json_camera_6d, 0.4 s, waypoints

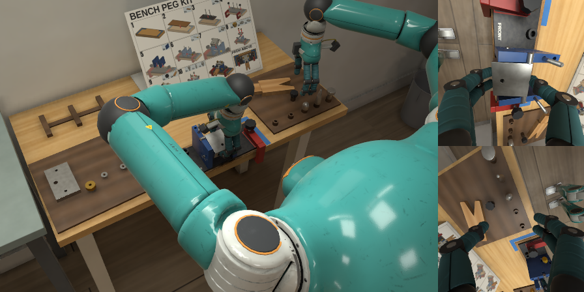R 243 -192 1226, -2 66 75, 17 75 -64, 76, tips 0 -47 146, 12 46 147, -12 46 147. L 2 -15 1137, -17 48 86, -49 -80 34, 55, tips 0 36 145, 12 -35 146, -12 -35 147. Base. Camera 934, 3 -66 -75
{"right": {"position": [0.243, -0.192, 1.226], "rotation": [0.984, -0.116, 0.132, 0.174, 0.745, -0.644], "gripper": 0.076, "thumb": [0.000, -0.047, 0.146], "index": [0.012, 0.046, 0.147], "middle": [-0.012, 0.046, 0.147]}, "left": {"position": [0.002, -0.015, 1.137], "rotation": [-0.854, 0.363, -0.373, -0.490, -0.801, 0.343], "gripper": 0.055, "thumb": [0.000, 0.036, 0.145], "index": [0.012, -0.035, 0.146], "middle": [-0.012, -0.035, 0.147]}, "base": [0.000, 0.000, 0.000]}

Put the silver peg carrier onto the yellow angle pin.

{"right": {"position": [0.243, -0.192, 1.226], "rotation": [0.984, -0.116, 0.132, 0.174, 0.745, -0.644], "gripper": 0.077, "thumb": [0.000, -0.047, 0.146], "index": [0.012, 0.046, 0.147], "middle": [-0.012, 0.046, 0.147]}, "left": {"position": [0.003, -0.011, 1.144], "rotation": [-0.856, 0.362, -0.368, -0.470, -0.841, 0.266], "gripper": 0.040, "thumb": [0.000, 0.010, 0.137], "index": [0.012, -0.013, 0.142], "middle": [-0.012, -0.013, 0.142]}, "base": [0.000, 0.000, 0.000]}
